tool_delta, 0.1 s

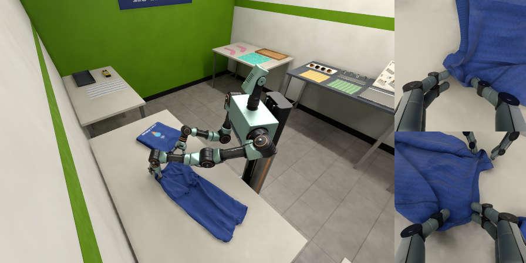R -164 1074 887, -32 77 -55, -93 -16 33, 39, tips 0 -28 145, 12 28 146, -12 28 146. L -297 1067 743, -16 98 13, 75 21 -63, 39, tips 0 28 146, 12 -28 147, -12 -28 147. Base. Camera 1895, 0 67 75, 100 0 0

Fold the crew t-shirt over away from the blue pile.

R498500502500500500490t500509498i500495498m500494498 L500500502500500500492t500496499i500504499m500504499 B500500500
